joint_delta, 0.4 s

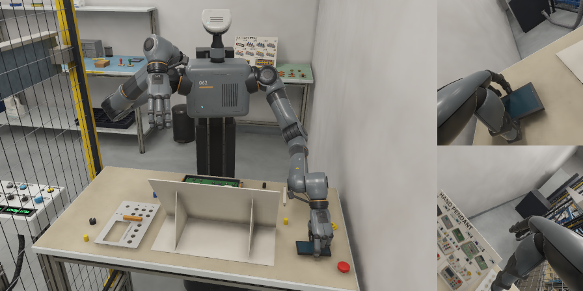R joints 60 55 -18 115 61 -110 49, 571 -205 448, 0 0 -100, 100 0 0, 96, tips 17 -13 122, 29 106 123, 6 107 125, -18 107 121. L joints 36 26 -23 62 25 -54 21, 729 276 17, 0 0 -100, -100 0 0, 34, tips 16 -12 116, 27 -79 117, 6 -45 63, -14 -43 57. Torso joints 695. Camera 1590 -120 863, -89 7 -45, 8 100 0

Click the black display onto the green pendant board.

R500500500501500500500500 L488506503522502493497485t504479497i499519495m500500500r500500500
